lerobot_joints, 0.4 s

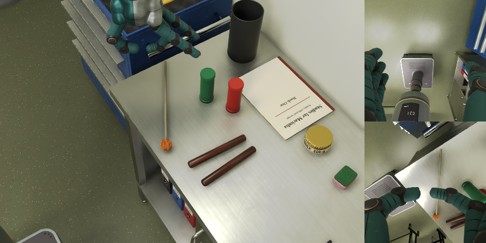R joints 28 25 -42 105 9 38 50, 300 -768 507, -4 -1 -100, -51 -86 3, 20, tips 0 -26 208, 37 164 207, 0 23 211, -37 164 207. L joints -34 48 -9 81 -13 62 124, 699 -126 653, 0 0 -100, 0 -100 0, 202, tips 0 120 232, 37 -117 234, 0 -117 234, -37 -117 234. Torso joints 230. Camera -630 -329 1605, 48 -30 -83, -54 -84 -1
{"right_j1.pos": 28.2, "right_j2.pos": 24.7, "right_j3.pos": -42.5, "right_j4.pos": 104.9, "right_j5.pos": 9.5, "right_j6.pos": 38.1, "right_j7.pos": 49.5, "right_grip.pos": 10, "right_thumb_x.pos": 0.0, "right_thumb_y.pos": -25.6, "right_thumb_z.pos": 208.0, "right_index_x.pos": 36.8, "right_index_y.pos": 164.0, "right_index_z.pos": 206.6, "right_middle_x.pos": 0.0, "right_middle_y.pos": 22.8, "right_middle_z.pos": 210.7, "right_ring_x.pos": -36.8, "right_ring_y.pos": 164.1, "right_ring_z.pos": 206.8, "left_j1.pos": -34.1, "left_j2.pos": 47.5, "left_j3.pos": -8.9, "left_j4.pos": 80.6, "left_j5.pos": -12.7, "left_j6.pos": 61.9, "left_j7.pos": 124.4, "left_grip.pos": 100, "left_thumb_x.pos": 0.0, "left_thumb_y.pos": 119.5, "left_thumb_z.pos": 231.8, "left_index_x.pos": 36.8, "left_index_y.pos": -116.9, "left_index_z.pos": 234.5, "left_middle_x.pos": 0.0, "left_middle_y.pos": -116.9, "left_middle_z.pos": 234.5, "left_ring_x.pos": -36.8, "left_ring_y.pos": -116.9, "left_ring_z.pos": 234.5, "t1.pos": 230.4}

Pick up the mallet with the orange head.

{"right_j1.pos": 39.9, "right_j2.pos": 33.3, "right_j3.pos": -35.2, "right_j4.pos": 94.7, "right_j5.pos": 17.7, "right_j6.pos": 38.8, "right_j7.pos": 41.3, "right_grip.pos": 10, "right_thumb_x.pos": 0.0, "right_thumb_y.pos": -25.7, "right_thumb_z.pos": 208.1, "right_index_x.pos": 36.9, "right_index_y.pos": 163.9, "right_index_z.pos": 207.1, "right_middle_x.pos": 0.0, "right_middle_y.pos": 23.5, "right_middle_z.pos": 210.8, "right_ring_x.pos": -36.9, "right_ring_y.pos": 163.4, "right_ring_z.pos": 206.9, "left_j1.pos": -34.0, "left_j2.pos": 47.6, "left_j3.pos": -8.9, "left_j4.pos": 80.5, "left_j5.pos": -12.6, "left_j6.pos": 62.2, "left_j7.pos": 124.4, "left_grip.pos": 100, "left_thumb_x.pos": 0.0, "left_thumb_y.pos": 119.5, "left_thumb_z.pos": 231.8, "left_index_x.pos": 36.8, "left_index_y.pos": -116.9, "left_index_z.pos": 234.5, "left_middle_x.pos": 0.0, "left_middle_y.pos": -116.9, "left_middle_z.pos": 234.5, "left_ring_x.pos": -36.8, "left_ring_y.pos": -116.9, "left_ring_z.pos": 234.5, "t1.pos": 230.3}
